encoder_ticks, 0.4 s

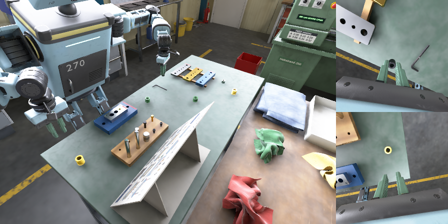R joints 131 68 -109 129 -84 85 56, 373 -300 152, 0 0 -100, 6 -100 0, 22. L joints 100 99 -95 137 80 -79 -122, 276 418 62, 0 0 -100, 31 -95 0, 19. Torso joints 457. Base. Camera 944 -408 660, -44 60 -67, 78 62 4
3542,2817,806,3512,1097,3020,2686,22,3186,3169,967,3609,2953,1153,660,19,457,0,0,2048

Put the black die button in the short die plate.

3544,2818,807,3512,1098,3021,2685,22,3207,2975,984,3680,2953,1091,920,0,456,0,0,2048
